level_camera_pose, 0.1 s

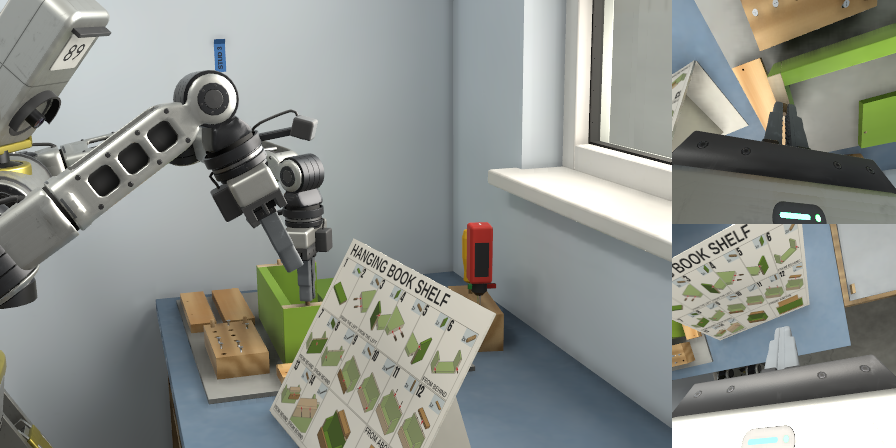R -61 280 1070, 41 91 9, 22 0 -98, 0. L -62 473 1572, 1 100 0, 29 0 96, 6. Base. Camera 613, -1 22 98, 100 3 0
R485570517541591509522500402000 L484618643501600500529500596006 B500500500

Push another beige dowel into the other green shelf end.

R485570518541591509522500402000 L484619643501600500529500596020
